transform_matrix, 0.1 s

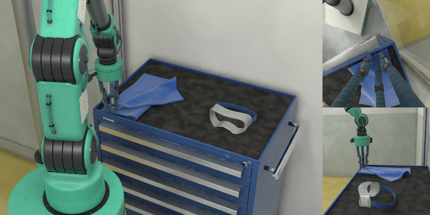R 236 471 990, 0 0 -100, -87 48 0, 28. Camera -38 -1116 2082, 24 79 -57, 96 -29 -1
matrix: -0.485 -0.875 0.001 0.236 -0.875 0.485 -0.002 0.471 0.001 -0.002 -1.000 0.990; gripper: 0.028

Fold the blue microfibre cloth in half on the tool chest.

matrix: -0.477 -0.879 0.001 0.241 -0.879 0.477 -0.002 0.472 0.001 -0.002 -1.000 1.001
